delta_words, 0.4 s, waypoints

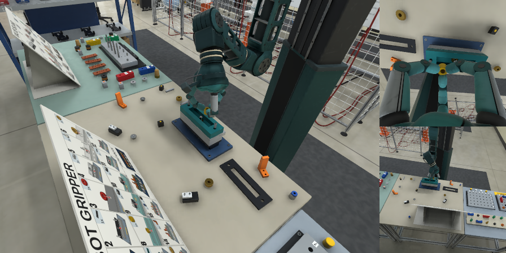R 69 406 507, 0 100 -1, -20 1 98, 14, tips 0 -16 135, 13 8 136, -13 8 135. Base. Camera 551, 2 68 73, 100 -4 0

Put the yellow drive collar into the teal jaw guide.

R left 14 down 30 away 37 cw 8 close 14t500503498i494496495m505497496 B500500500
